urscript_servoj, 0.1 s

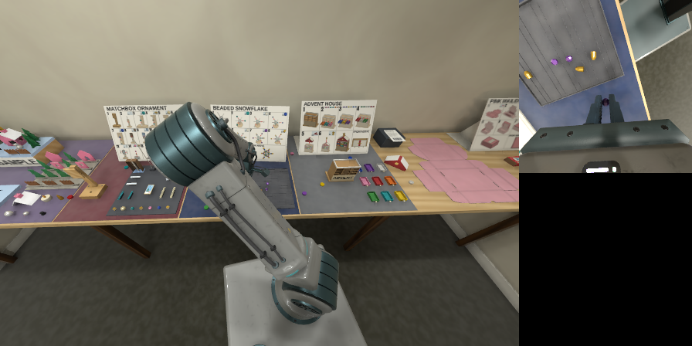R joints -58 36 -54 123 44 43 90, 460 96 88, 0 0 -100, -90 44 0, 12. Torso joints 505. Base. Camera 0 134 712, 65 -14 -75, -21 -98 0
servoj([-1.0050, 0.6281, -0.9500, 2.1500, 0.7757, 0.7510, 1.5695])
rq_move(226)
set_torso([0.505])
set_base([0.000, 0.000, 0.0000])

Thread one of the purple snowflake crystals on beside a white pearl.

servoj([-1.1612, 0.7254, -1.0434, 2.0391, 0.8486, 0.8867, 2.0284])
rq_move(233)
set_torso([0.504])
set_base([0.000, 0.000, -0.0001])
